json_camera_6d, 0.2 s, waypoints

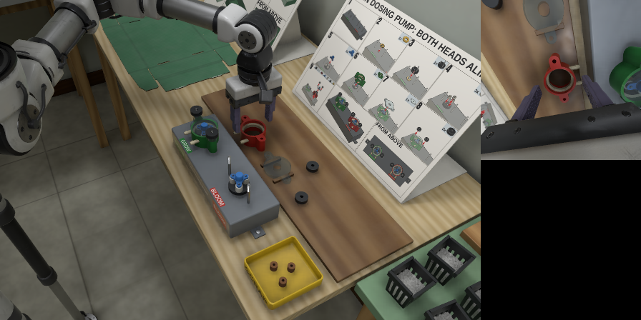R 28 -89 956, -1 68 73, -89 34 -32, 73. Base. Camera 706, 0 -68 -73
{"arm": {"position": [0.028, -0.089, 0.956], "rotation": [0.462, 0.651, -0.602, -0.887, 0.335, -0.318], "gripper": 0.073}, "base": [0.000, 0.000, 0.000]}

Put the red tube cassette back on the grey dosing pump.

{"arm": {"position": [0.030, -0.079, 0.967], "rotation": [0.461, 0.651, -0.603, -0.887, 0.335, -0.317], "gripper": 0.073}, "base": [0.000, 0.000, 0.000]}
